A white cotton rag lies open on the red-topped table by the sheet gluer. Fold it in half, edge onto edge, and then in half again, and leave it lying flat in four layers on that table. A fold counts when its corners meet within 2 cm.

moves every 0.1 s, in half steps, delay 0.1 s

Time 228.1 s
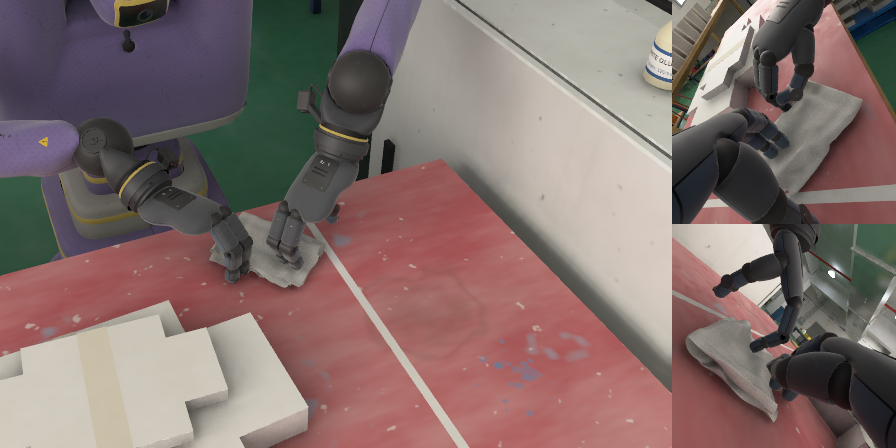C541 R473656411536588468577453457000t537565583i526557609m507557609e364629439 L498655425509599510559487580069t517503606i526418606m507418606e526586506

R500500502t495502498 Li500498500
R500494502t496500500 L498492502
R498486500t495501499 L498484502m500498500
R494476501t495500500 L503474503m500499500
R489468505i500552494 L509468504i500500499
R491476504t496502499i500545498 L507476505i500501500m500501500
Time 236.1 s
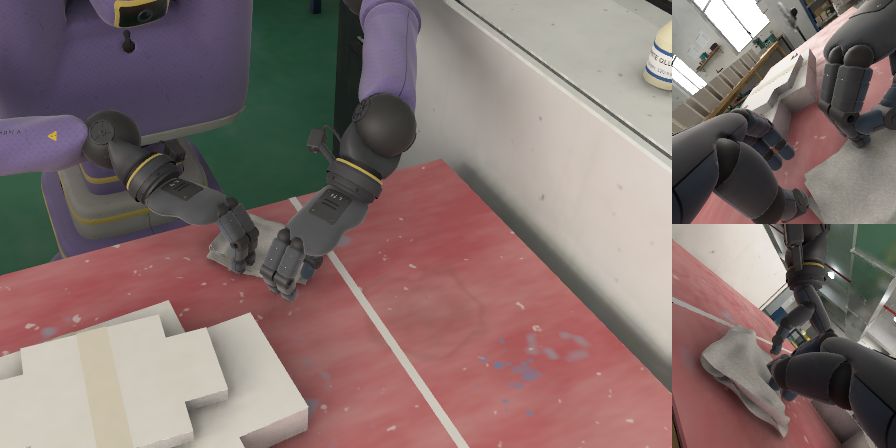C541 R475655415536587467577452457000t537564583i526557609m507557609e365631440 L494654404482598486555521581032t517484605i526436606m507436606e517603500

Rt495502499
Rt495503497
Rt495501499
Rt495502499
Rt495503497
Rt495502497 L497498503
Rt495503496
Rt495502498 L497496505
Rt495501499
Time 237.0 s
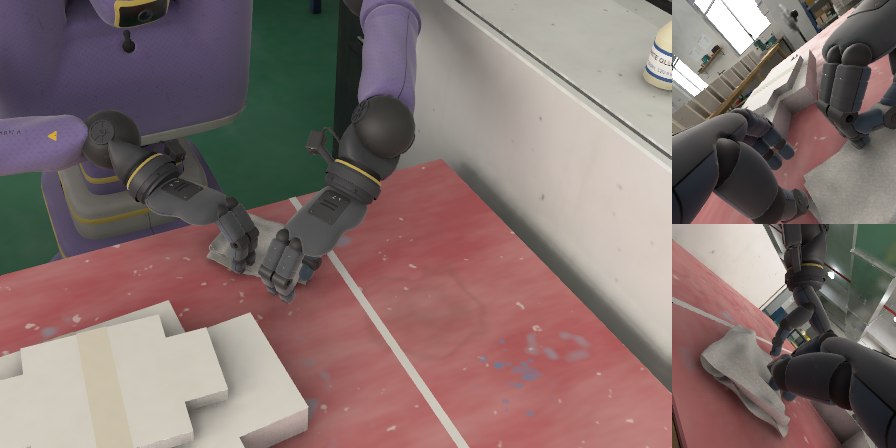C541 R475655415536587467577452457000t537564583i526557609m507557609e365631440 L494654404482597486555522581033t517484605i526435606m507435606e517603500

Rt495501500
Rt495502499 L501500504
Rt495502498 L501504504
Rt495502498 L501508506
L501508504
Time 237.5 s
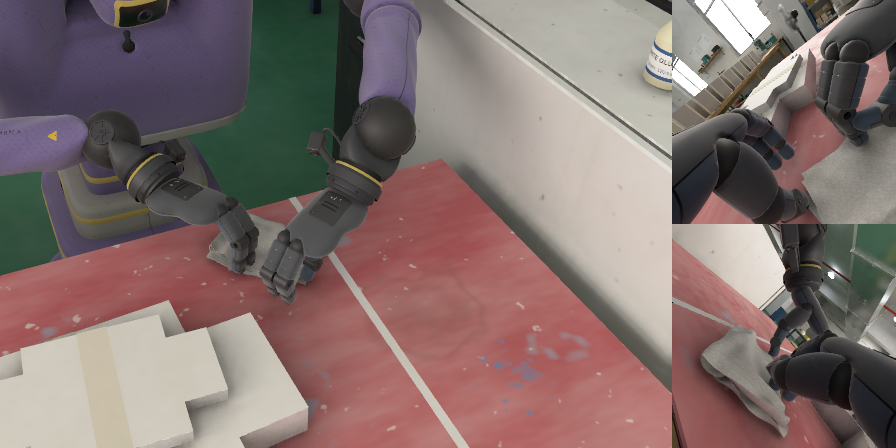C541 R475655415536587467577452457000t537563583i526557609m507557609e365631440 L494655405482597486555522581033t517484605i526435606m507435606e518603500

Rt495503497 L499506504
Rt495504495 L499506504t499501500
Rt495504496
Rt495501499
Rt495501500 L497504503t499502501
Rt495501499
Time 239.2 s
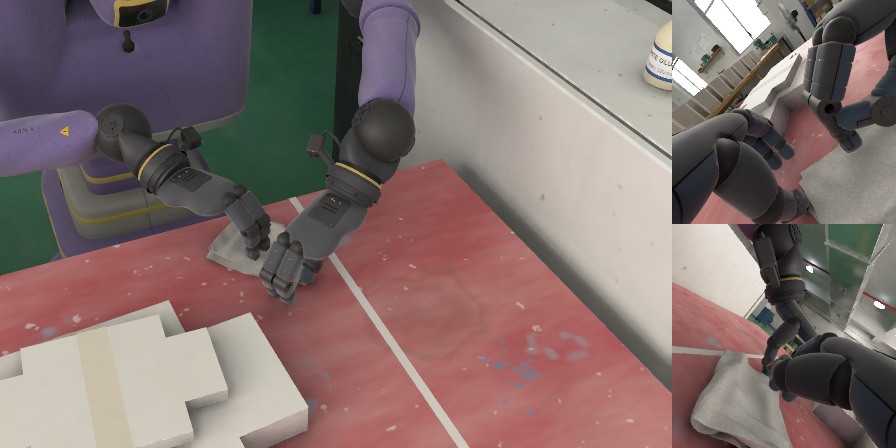C541 R481651418547584472564446446000t537563584i526555609m507555609e370637445 L494655405482597486555522581034t517485606i526435606m507435606e517604500

R536500514509510477500t495501499e534528531
R533504511505510476500t495502497e532528534 Lt499502500
R530506507503510479500t495502497
R528508504501510479500t496502498
R519506502501506485500t495501499
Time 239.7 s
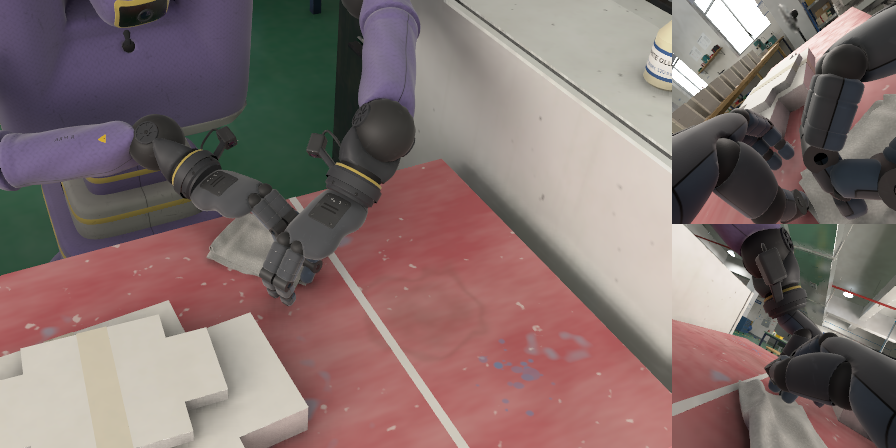C541 R491652421560575472547439436000t537562584i526554609m507554609e378645454 L494655405482597486555522581034t517485606i526435606m507435606e517604500

R507504503501502494500t497501499i500546499
Rt497502497
Rt497501498
Rt497502498
R502498500t497501498
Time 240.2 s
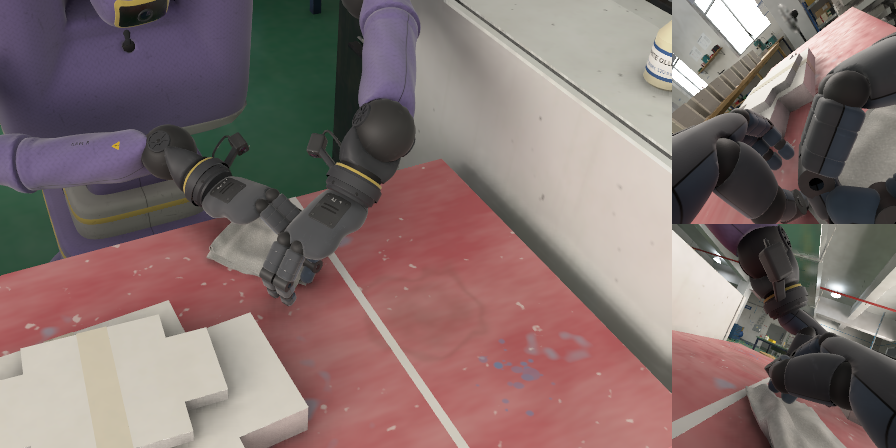C541 R493654421565571471540436435000t537562583i526554609m507554609e381648458 L494655405482597486555522581034t517484606i526435606m507435606e517604500

R507500496
R507502496t496501499
R504504499t496503498
R500508500i500546500
R498506500t496503498 Lt500503500
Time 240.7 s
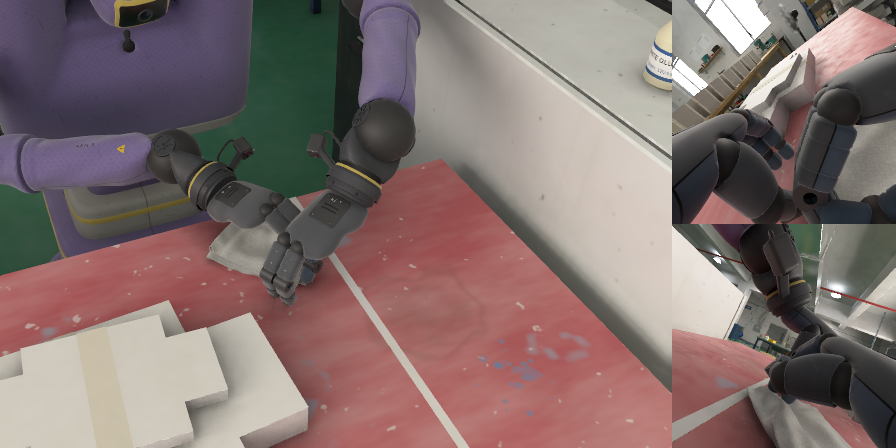C541 R495655420564571471540436435000t537561583i526553609m507553609e383648459 L494655405482597486555522581034t517484605i526435606m507435606e517604500

R499502504t496503499m500468460
R502502508t495504498m500468454
R504502509t495503499i500547500m500468449
R504502509t494503499m500470443
R505500511t495504497m500469441 Lt499502501
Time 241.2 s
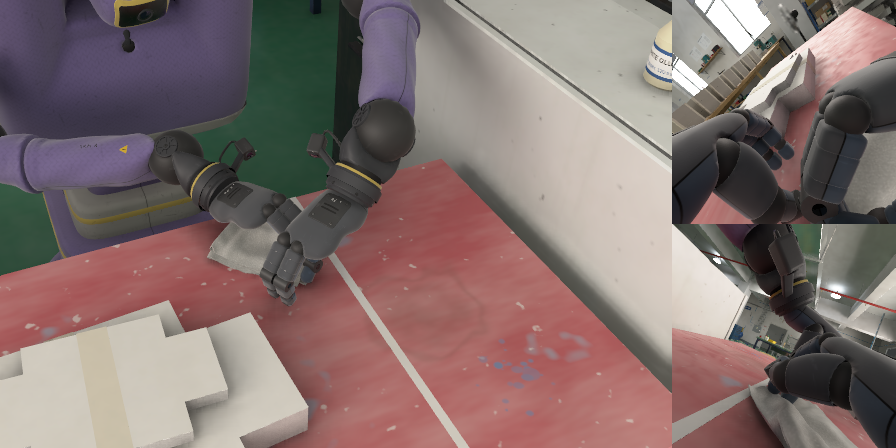C541 R496655421565570470540435435000t537561585i526551609m507551609e383649460 L494655405482597486555522581034t517485605i526435606m507435606e517604500

R505500511t494504497m500469439
R504502509t495504497m500469437
R501502506i500549500m500471432
Rt495503499m500470436
Rt494503498
Rt495503498 L501502504
R499502504t495504497m500469434 Lt499502500
R499500506t495503498m500471432
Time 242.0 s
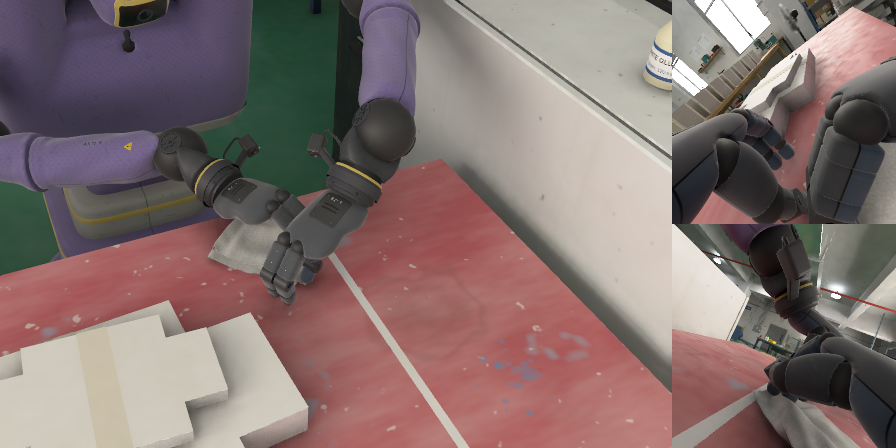C541 R497655422565570470540435435000t537561585i526550608m507550608e384649461 L494655405482597486555522581034t517484606i526435606m507435606e517604500

R502500508t495504497
R502500510m500471433
Rm500471432
Rt494503498m500469435 Lt499503499
Rt495503498m500471434
Rt495504497
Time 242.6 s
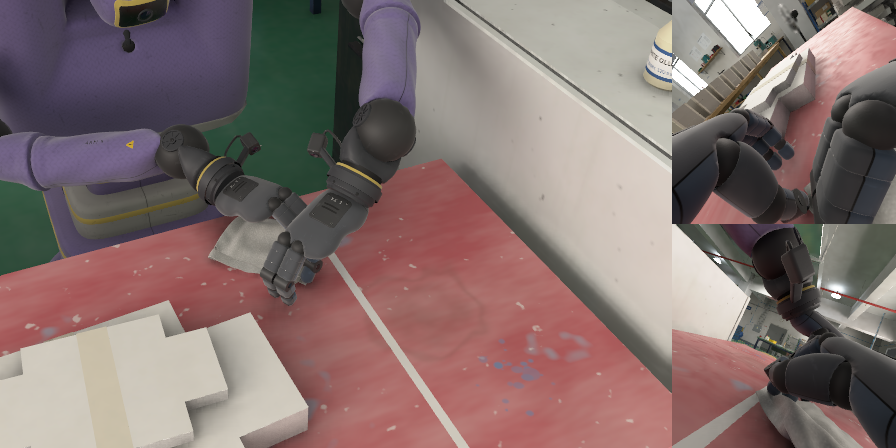C541 R497655423565570470540436435000t537561585i526550608m507550608e385649461 L494655405482597486555522581034t517485606i526435606m507435606e517604500

Rm500469434
Rt495503498m500471432 L499494504
Rt495504497m500470436 L499486504t499501501
L493482506t499500501
L485486507t500498500
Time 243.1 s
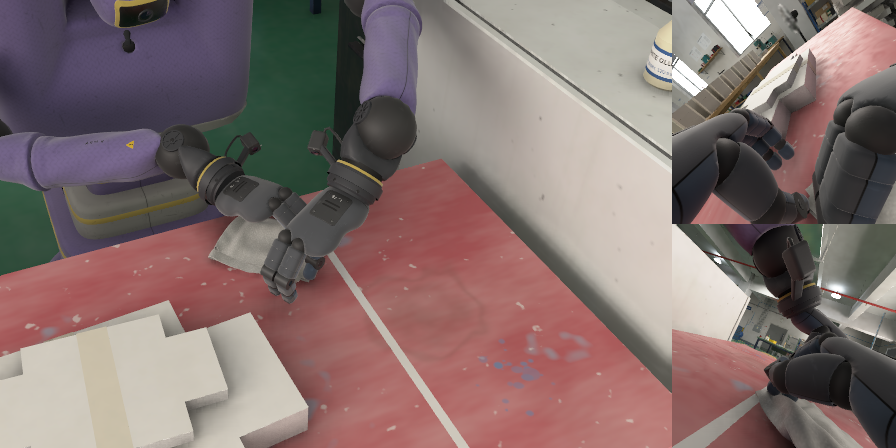C541 R497655423565570470540436435000t537561585i526550608m507550608e385649461 L494654405482597486555522581036t516487605i526435606m507435606e518604500

Rt494503498m500469434 L483494506
R498500502t495503498m500471432 L487500505t501498500
Rt495504497 L493504504
Rm500471433 L497506503
Rt495503498m500471432 L497504503
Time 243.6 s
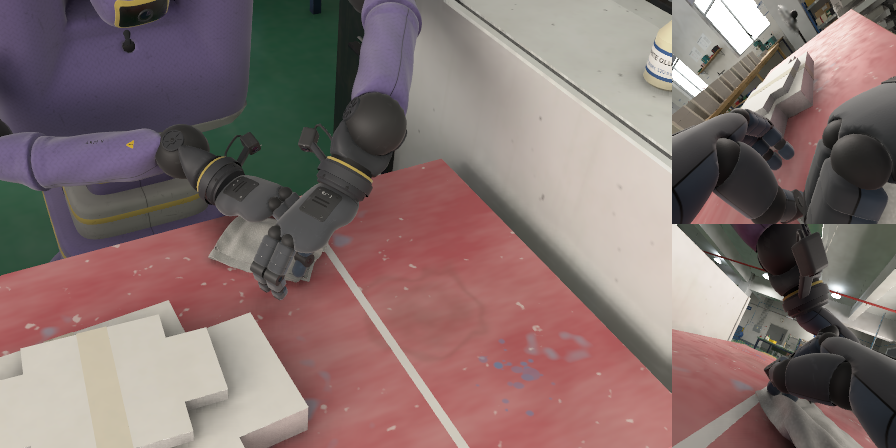C541 R497655424565570470540436435000t537561585i526550608m507550608e385649461 L491654405482597486555522581034t517485606i526435606m507435606e519603501

Rt495504497m500469435
Rm500471434
hold
Rt494503498m500469434
Rt495503498m500471432 L498498502
Rt495504497m500470436 L498500502
L497502503
Rt495503498 L499502504
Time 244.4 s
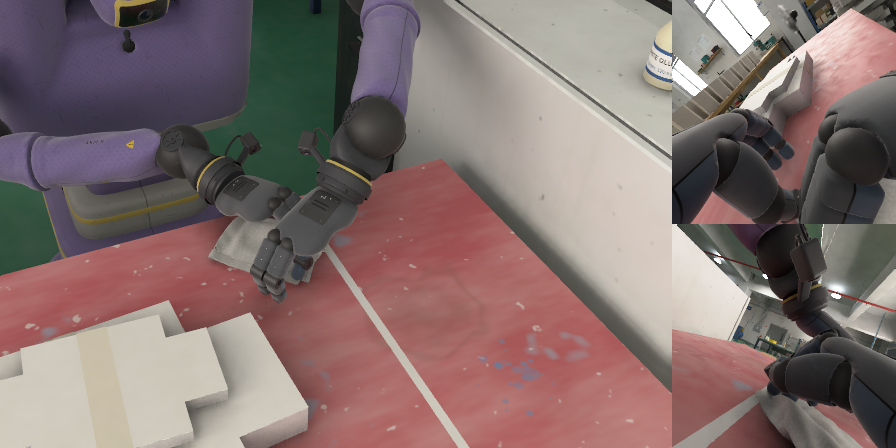C541 R497655424565570470540436435000t537561585i526550608m507550608e385649461 L491655405482597486555522581034t517484606i526435606m507435606e518604501

Rt495504497m500469434 L499502504
Rm500471432
L497504503t500501500
Rt494503498m500471433
Rt495503498m500471432
Rt495504497m500469435
Rm500471434 Lt500501500
R501500506t495503498
R502500510t495504497m500469434
R503500514m500471432 Lt500501501
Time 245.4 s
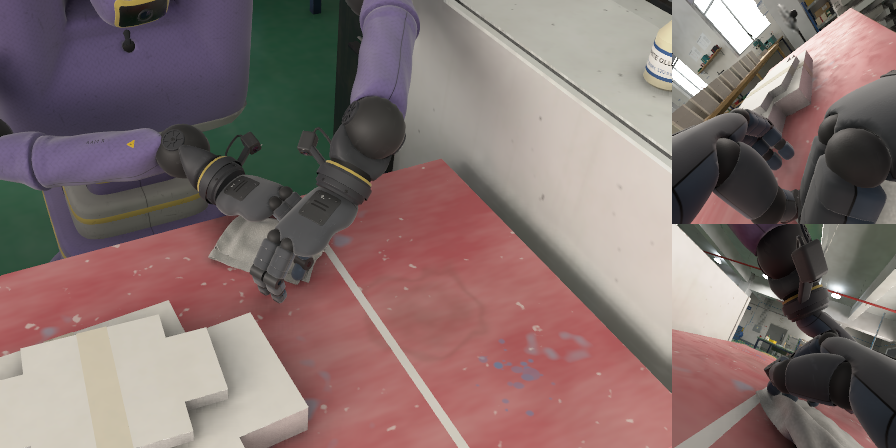C541 R497655424564570470540436435000t537561585i526550608m507550608e385649461 L491655405482597486555522581034t517484605i526435606m507435606e518604501

R504500516m500470436
R504500518t494503498
R504500518t495503498 Lt500501500
R504500516t495504497m500469434
R504500516m500471432 L498502502
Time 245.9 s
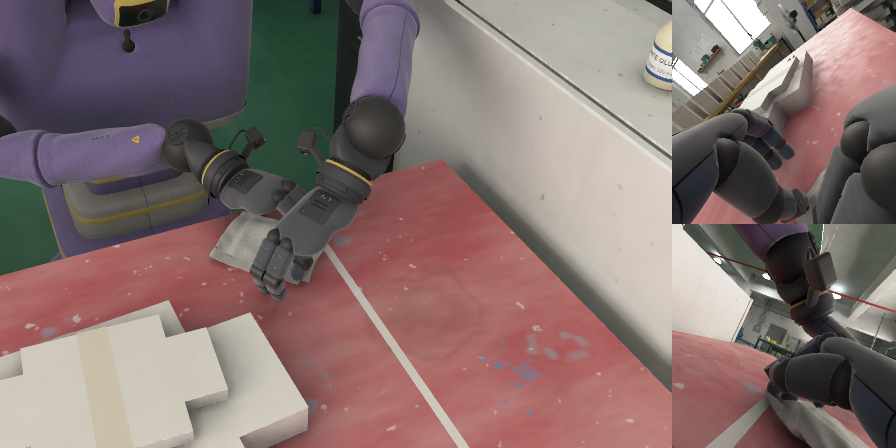C541 R498655427564570470540436435000t537561585i526550608m507550608e386650463 L491655405482597486555522581034t517484606i526435606m507435606e518604501

R504500516t495503498
R503498514t495504497m500471433 L499504504
Rm500471432
Rm500469435 L499502504
Rt494503498m500471434
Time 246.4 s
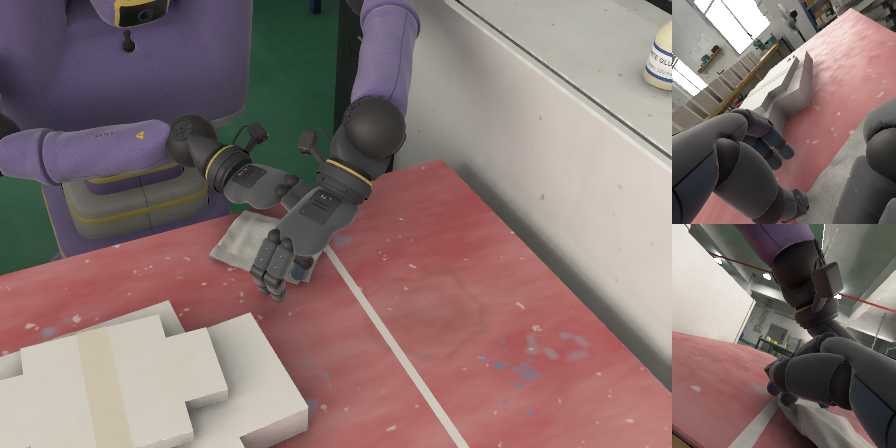C541 R499655430564571470540436435000t537561585i526550608m507550608e386651464 L491655405482597486555522581034t517484606i526435606m507435606e518604501

Rt495503498
Rt495504497m500469434 L498504502
R495490507m500471432 Lt500502500
R489478515t495503498m500470436
R480474521t495504497m500469446
R469480525m500471458 L497502505
R461484525501500504500t495504496m500471460
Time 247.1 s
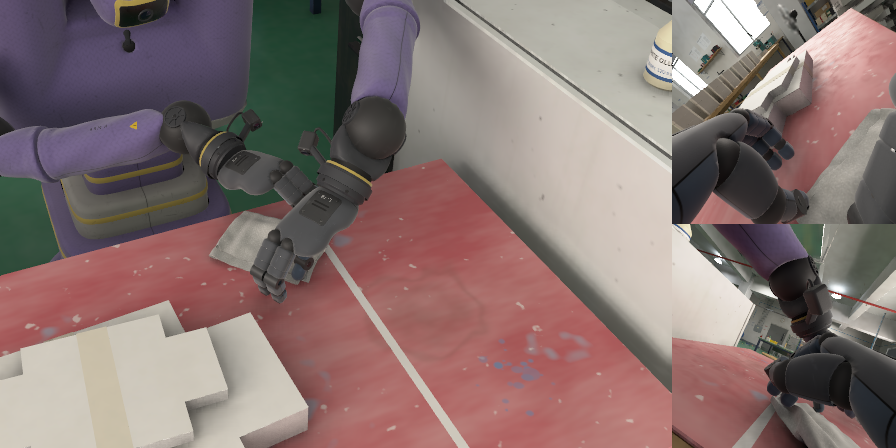C541 R496652433564571471541436435000t537561585i526550608m507550608e385651464 L491655405482597486555522581034t517484605i526435606m507435606e518604501

R458484522502500508500t494503498m500471458
R457484518502498510500t495503498m500472460 L498504502
R456484514503496512500t495503497i500549500m500470461e470490474 Lt500502501
R455484510503496514500t496503497e469486472
R454486506503498514500t496502498e470488476
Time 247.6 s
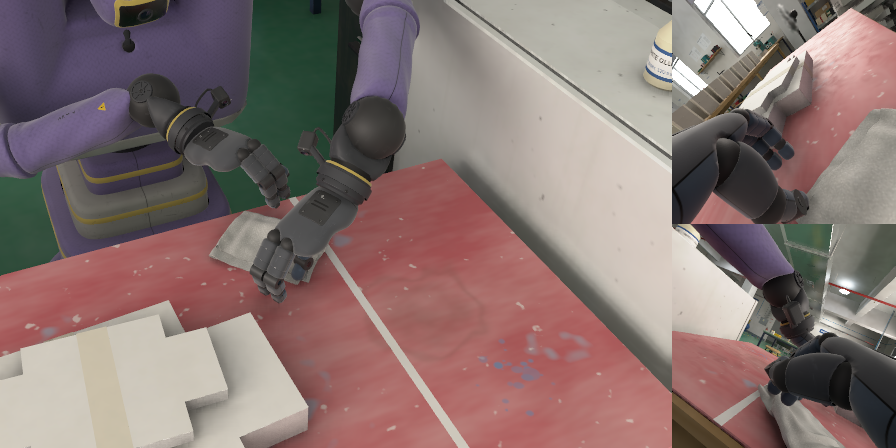C541 R484648438559576473547441434000t537562584i526551609m507551608e376652461 L491655405482597486555522581034t517485606i526435606m507435606e518604501

R466490504t496502497i500549500 L499504504
R484494504499500504500t497502497
Rt496501498 L499504504
Rt497501498i500550500
Rt497502497 Lt500502500
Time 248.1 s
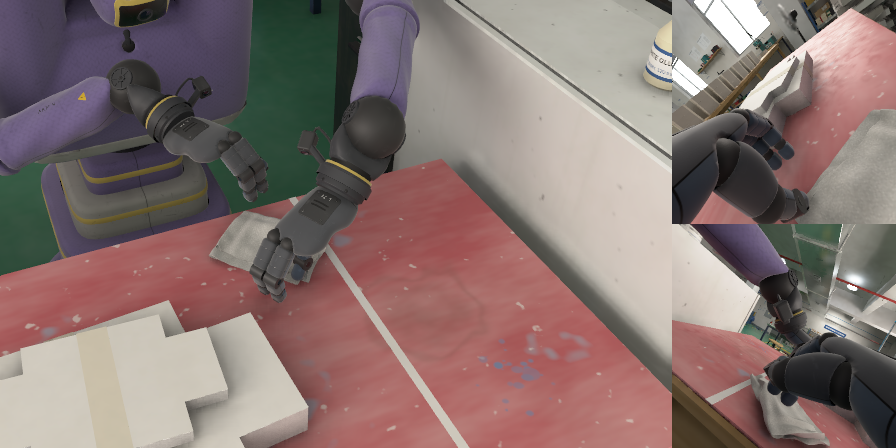C541 R478647439554580474551444434000t538561584i526550608m507550608e371651458 L491655405482597486555522581034t517484606i526435606m507435606e518604501

R487488497502500502500t497501498 L501488504
R469472491503500505500t497502497m500472462 L503464505
R452460478507500513500m500470458 L513444511t500501500
R441452464510500518500t497501498 L524444523t500499500
R437452459511500522500t497502497e472448449 L534448531505500497500
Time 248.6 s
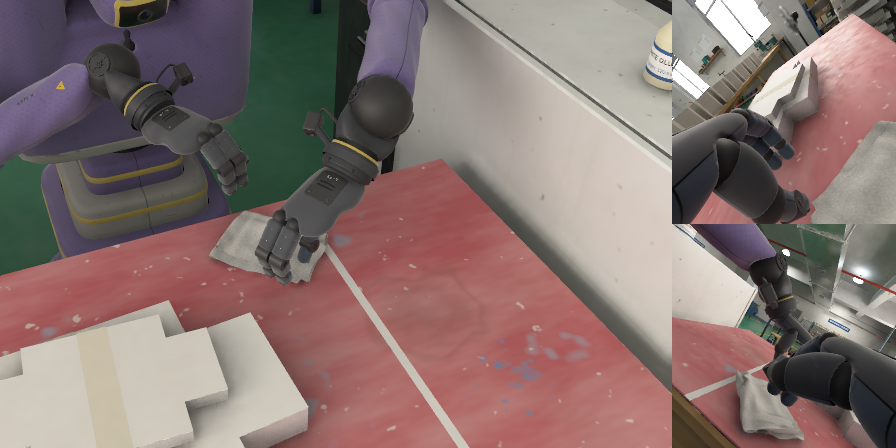C541 R471641436549584478554451432000t538560583i526550608m507550608e368648454 L494647407482597486555522581035t517486606i526435606m507435606e521600502

R438456461512500526500t496502497m500471461e474444450 L539450534513498493500
R439462467512500526500t497502498m500473460e479448460 L544452539520498487500
R442466472512500526500t497503498 L549454544525496484500
R445470475512500524500m500471461 L554456549529496481500e501448506
R450474478510500524500m500471458 L557460553529496481500e501454504
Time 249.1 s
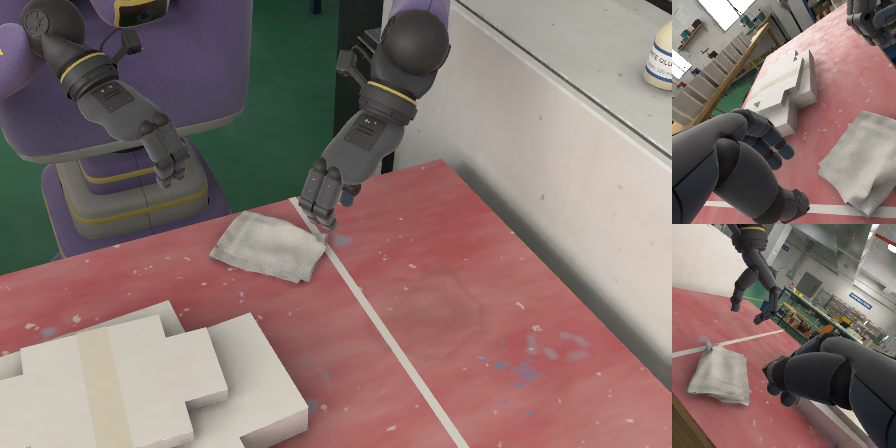C541 R453631426527595488563473427000t538560583i526550608m507550608e361634442 L506635417493600502554502584034t517485606i526435606m507435606e528589507

R464482488506500519500t497502497m500472462 L544468541521498485500e498472502
R485492497t497501499 Le495492497
Rt496502498 L501496506
R498498500t497501498m500471461
Rt497501499m500471458
R521506512498502490500i500552500 L479504488497500503500
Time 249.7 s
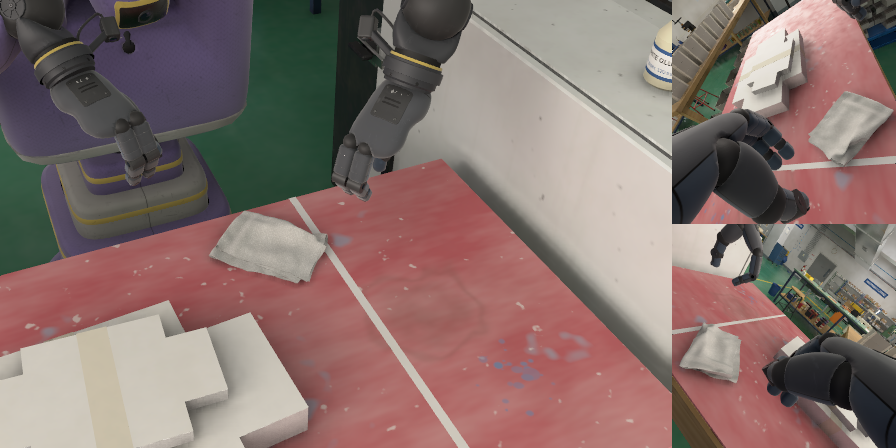C541 R447628424517598492566482427000t538560583i526550608m507550608e359629439 L514631424502599514553487584034t517485606i526435606m507435606e529581509

R553524525493502479500t497502497m500472459 L450516468489500507500
R573538533487502470500t496502497m500471458 L435526457486502509500
R577540532486504466500t497503497m500471461 L432532460484502512500e473530473
R576542528486504466500t498502498m500473460 L435536467484502510500
R573544523487502468500t497502498 L440540472484502510500
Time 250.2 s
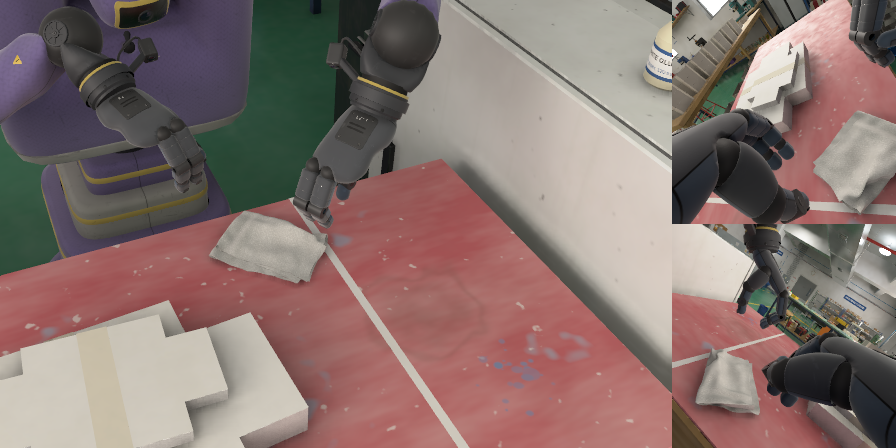C541 R462636429536592484559464427000t538559583i526550608m507549608e365639445 L502636415495600505554499584034t517485606i526435606m507435606e524586504

R572546512487502468500t497501500m500471461e527544547 L442548478482502512500
R576546501487502468500t498502498m500471458e531538546 L446556486480502513500
R569542497488500472500t498501499m500472462 L454552494482502510500
R554534492489500480500 L465546500486502509500
R533520493493500487500t497501500 L478528503
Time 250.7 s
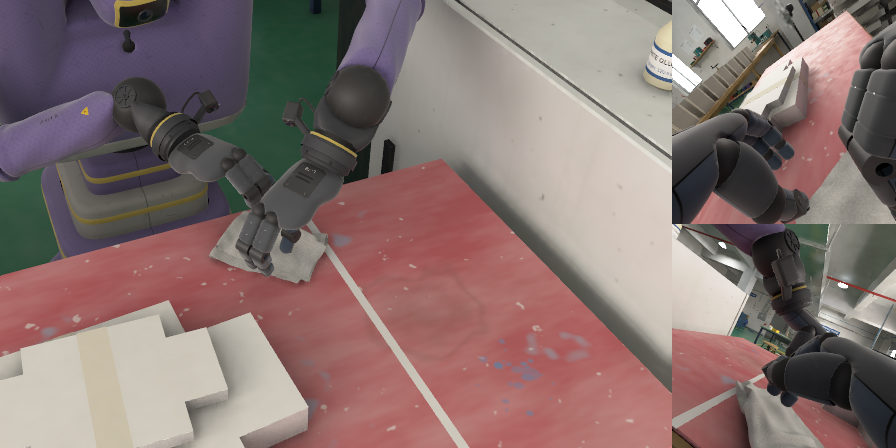C541 R483648431560575473544441432000t538560583i526550608m507550608e374651458 L486650410484598489555518582034t517485606i526435606m507435606e522598503

R512506497t497502498m500471461 L491510504496500501500
Rm500471458
L498498502
Rt497502498m500472459
Rt498502498m500471458 L497500503
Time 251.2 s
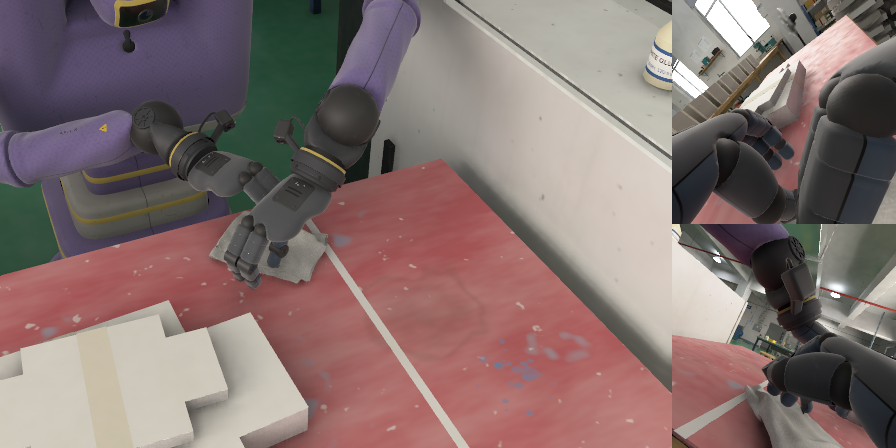C541 R488651430564571471540436434000t538560583i526550608m507550608e376653462 L484654409482597485555523581034t517485606i526435606m507435606e522602503

Rm500471461 L497504503
Rm500473460 L498506502
Rt497502498 L498506502
Rm500471461 L498506502
Rt497501498m500471458
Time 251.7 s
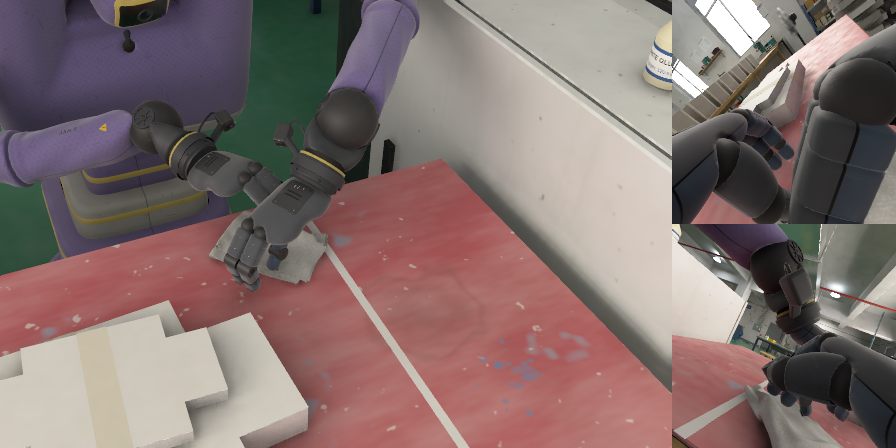C541 R488651430564571471540436434000t538560582i526550608m507550608e376653462 L484655409482597485555523581034t517485606i526435606m507435606e522602503

Rt497501500m500472462 Lt500500499
Rt498502498
Rt497502498
Rt497501499m500471461
Rm500471458
R502502500498500498500 Lt500500501
R506510499t497502498m500472459
R508514498t498502498m500471458
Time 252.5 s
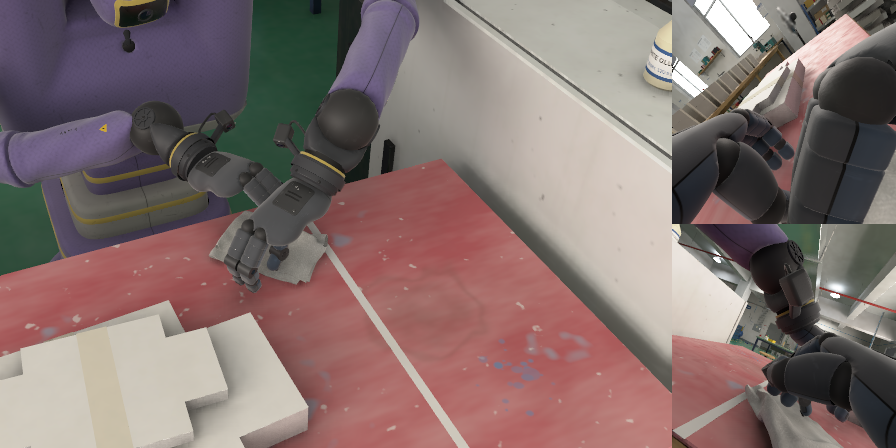C541 R488651429564571470540436435000t538560583i526550608m507549608e376653462 L484655409482597485555523581034t517484605i526435606m507435606e522602503

R506514499t497502498m500471461
R504510501t496504498i500551500m500473460
R503506503t495503499
R504504507t496503500i500550500m500471461
R505502511t494503499m500471458 L497502503t499501500
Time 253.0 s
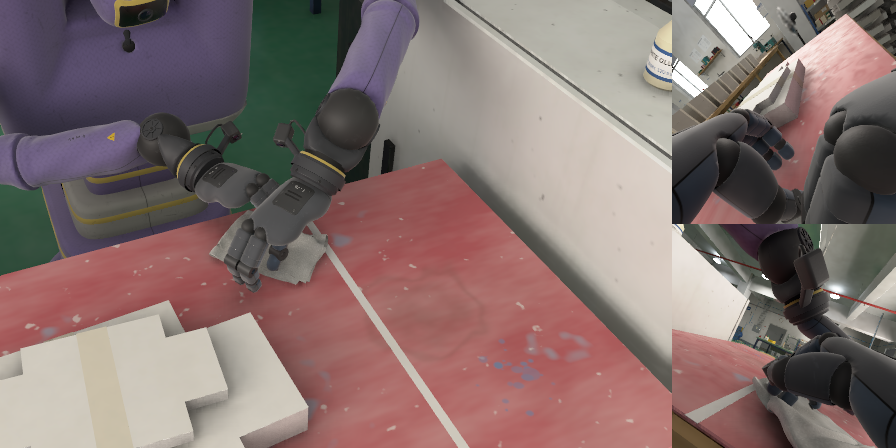C541 R490655429565570470540435435000t538560583i526550608m507550608e378654464 L484655409482597485555522581034t517484606i526435606m507435606e522602503

R505500513t495503498m500472457
R505500513t495504498m500472448 L498504502
R505500513m500473442
R503500514i500549500m500471444
R503500514t495504498m500472439
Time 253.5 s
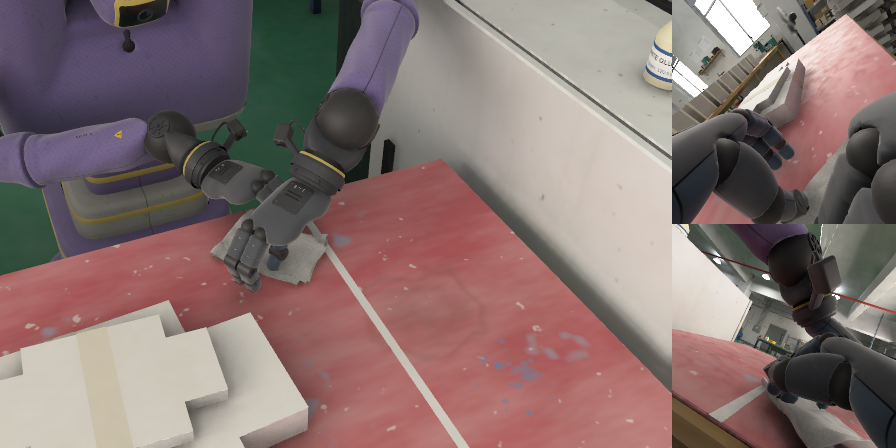C541 R492655432565570470540435435000t537561583i526550608m507550608e380655466 L484655409482597485555523581034t517485606i526435606m507435606e522602503

R505500513i500549500m500471435
R504500509t495503499m500470437
R501500506t494503498m500469436
Rt495502499m500471432
Rt495503497m500469434
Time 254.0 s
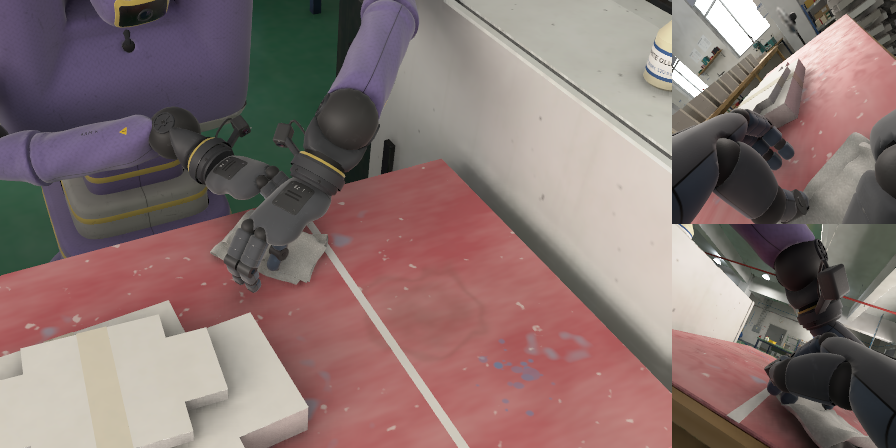C541 R493655434564570470540435435000t537562584i526550608m507550608e381655467 L484655409482597485555523581034t517485606i526435606m507435606e522602503

Rt495503499m500469436
R497490505m500470436
R492474510t495504497m500469434
R479466515m500470446
R466470522t495503497m500471456
R458476522501500504500m500470460
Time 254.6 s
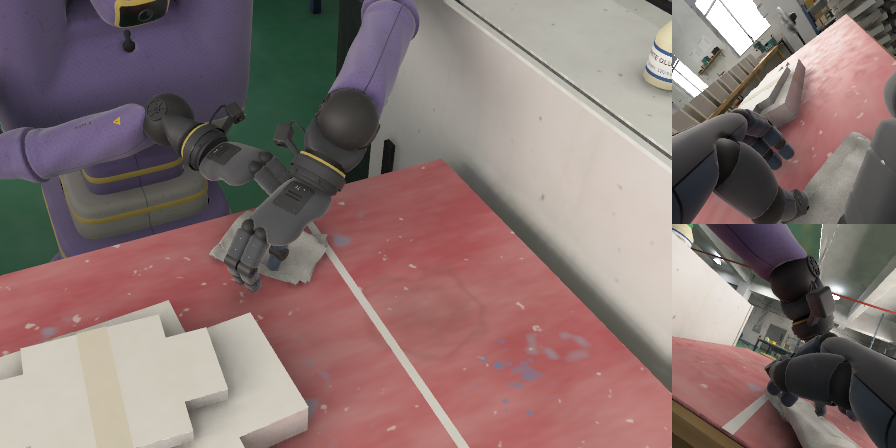C541 R490651437564570470540435435000t537562584i526550608m507550608e379655467 L484655409482597485555523581034t517485605i526435606m507435606e522602503

R456476514503500512500t494502499m500471458
R455474508506498517500t495503498m500472460e478482466
R454474504506498519500i500549500m500470461e478478464 Lt500501501
R452478498506498519500t496502498i500549500m500470461e478480468
R452480495506498517500t496502496e477480470
